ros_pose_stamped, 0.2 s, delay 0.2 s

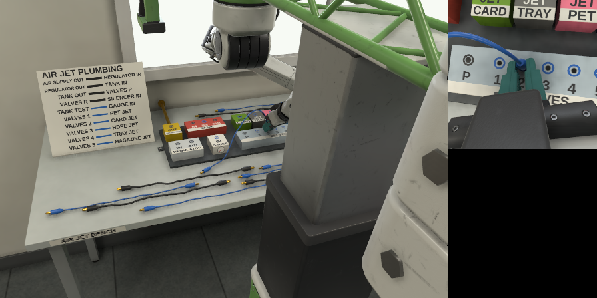R 591 -228 65, 61 15 -78, 25 -97 0, 12. Base. Camera -425 304 755, 77 -27 -57, -32 -95 2
pose: {position: {x: 0.5911, y: -0.2277, z: 0.0648}, orientation: {x: -0.936, y: -0.118, z: -0.330, w: 0.040}}
gripper: {position: 0.0124}
base: {forward: 0.0000, left: 0.0000, turn_left: 0.000}

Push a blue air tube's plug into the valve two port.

pose: {position: {x: 0.5914, y: -0.2279, z: 0.0640}, orientation: {x: -0.937, y: -0.118, z: -0.326, w: 0.041}}
gripper: {position: 0.0000}
base: {forward: 0.0002, left: -0.0001, turn_left: 0.000}
